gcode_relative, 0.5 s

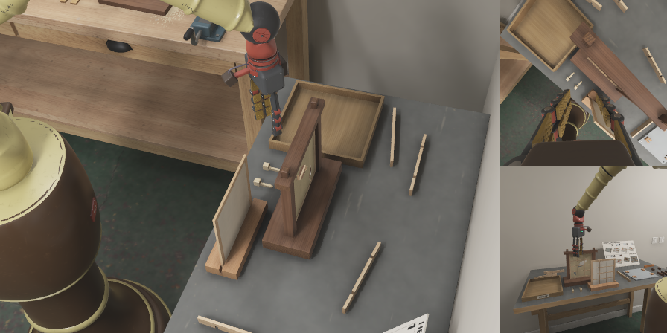R 666 62 265, 1 1 -100, 41 -91 0, 54. Camera 690 -983 1355, -5 64 -77, 100 -3 -9

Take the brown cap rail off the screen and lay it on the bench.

G91 G1 X26.2 Y-32.5 Z38.8 A-0.1 B-0.1 C20.1 S54.3
